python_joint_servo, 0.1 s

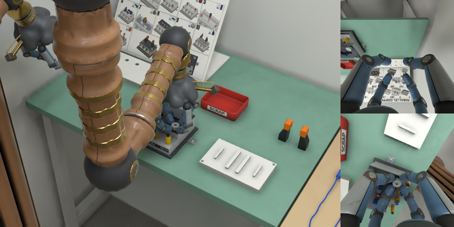R joints -16 -1 -7 102 -1 -101 -142, 494 -66 83, 0 -1 -100, -96 26 0, 27, tips 0 -23 178, 23 -1 178, 0 23 178, -24 -1 178. L joints 9 -37 3 144 3 -79 -48, 380 304 221, 46 6 -88, -72 61 -33, 50, tips 0 35 179, 35 0 179, 0 -35 179, -34 0 179. Torso joints 645. Base. Camera -348 -800 1102, 56 50 -66, 67 -74 0
right.servo_j([-0.278, -0.013, -0.125, 1.782, -0.010, -1.770, -2.473])
right.gripper.move(0.027)
right.move_thumb(0.000, -0.023, 0.178)
right.move_index(0.023, -0.001, 0.178)
right.move_middle(0.000, 0.023, 0.178)
right.move_ring(-0.024, -0.001, 0.178)
left.servo_j([0.161, -0.638, 0.051, 2.508, 0.057, -1.384, -0.836])
left.gripper.move(0.050)
left.move_thumb(0.000, 0.035, 0.179)
left.move_index(0.035, 0.000, 0.179)
left.move_middle(0.000, -0.035, 0.179)
left.move_ring(-0.034, 0.000, 0.179)
torso.move(0.645)
base.move(0.000, 0.000, 0.000)

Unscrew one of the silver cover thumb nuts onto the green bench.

right.servo_j([-0.278, -0.013, -0.125, 1.780, -0.010, -1.769, -2.473])
right.gripper.move(0.030)
right.move_thumb(0.000, -0.025, 0.178)
right.move_index(0.025, -0.001, 0.178)
right.move_middle(0.000, 0.025, 0.178)
right.move_ring(-0.025, -0.001, 0.179)
left.gripper.move(0.049)
left.move_thumb(0.000, 0.034, 0.178)
left.move_index(0.035, 0.000, 0.178)
left.move_middle(0.000, -0.034, 0.178)
left.move_ring(-0.034, 0.000, 0.178)
